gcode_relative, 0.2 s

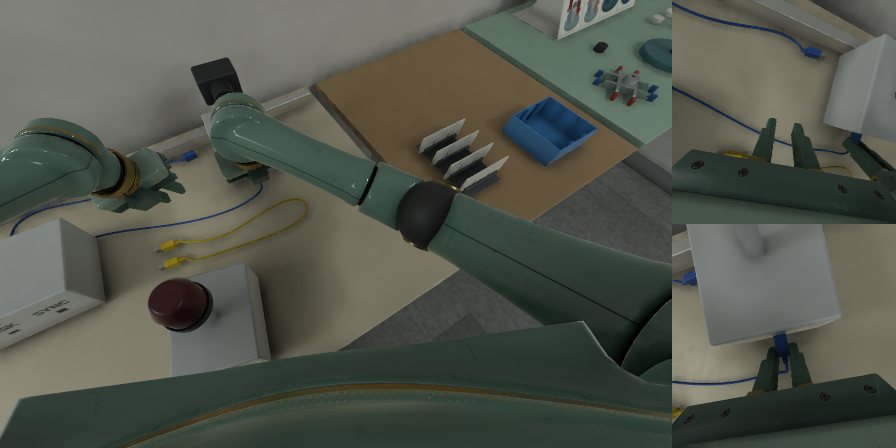R 541 114 42, 37 12 -92, 34 -94 1, 16. L 491 271 72, 40 -8 -91, 37 -90 24, 23. Base. Camera 148 -7 513, 47 -6 -88, -12 -99 0

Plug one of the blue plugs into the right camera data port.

T1 G91 G1 X-2.1 Y0.1 Z-0.2 A0.0 B0.0 C0.0 S0.0
